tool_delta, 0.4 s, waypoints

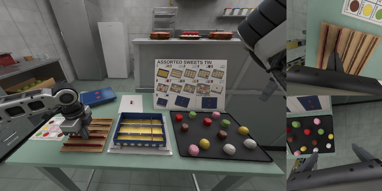R 488 198 304, 0 100 0, 99 0 10, 110. L -246 377 273, 0 100 0, 2 0 100, 2. Base. Camera 1268, 0 54 84, 100 0 0

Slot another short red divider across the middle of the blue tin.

L491502450500500493498 B500500500
